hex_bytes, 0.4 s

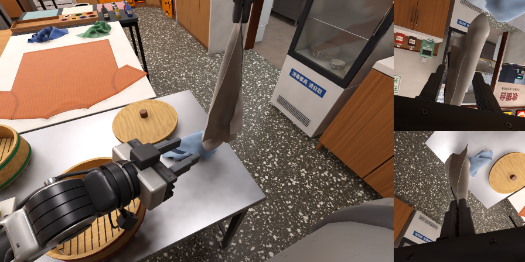R 68 94 329, 1 99 14, -100 0 7, 2. L -25 308 222, 66 34 67, -71 0 70, 45. Base. Head -24 48. Camera 1321, 0 74 67, 100 0 0

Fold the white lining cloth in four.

800800800800800800FF1800800800800800800984800800800800800
